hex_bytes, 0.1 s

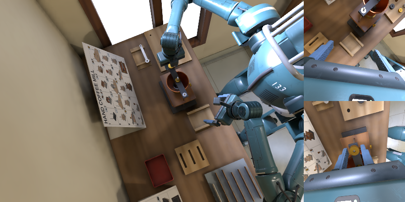R -3 1043 505, 0 100 0, 93 0 36, 35. L 169 1003 279, -41 87 27, 55 0 84, 110. Base. Camera 1241, -8 95 31, 100 9 0

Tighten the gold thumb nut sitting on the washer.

7FC803800800800800B56800800800800800800000800800800
